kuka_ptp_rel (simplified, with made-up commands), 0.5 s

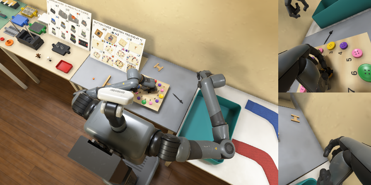R joints 32 61 -30 108 66 -63 7, 612 -234 145, 0 0 -100, 83 56 0, 18, tips 17 22 108, 26 70 109, 6 44 75, -13 40 66. L joints 12 38 -38 128 38 -71 2, 450 53 52, 0 0 -100, -57 82 0, 3, tips 18 -31 108, 25 -57 108, 6 -45 63, -14 -42 56. Torso joints 608. Base. Camera -119 -221 1283, 38 24 -89, 48 -88 -4

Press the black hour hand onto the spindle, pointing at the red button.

R: PTP_REL {A1 -0.03, A2 0.02, A3 0.00, A4 0.05, A5 -0.02, A6 0.01, A7 0.03}
R: GRIP(18.7)
L: GRIP(10.7)
L: SET_thumb({thumb_x -2.3, thumb_y 12.3, thumb_z 2.1})
L: SET_index({index_x 1.1, index_y -12.2, index_z 3.6})
L: SET_middle({middle_x 0.0, middle_y 0.5, middle_z 2.0})
L: SET_ring({ring_x 0.0, ring_y 0.5, ring_z 2.0})
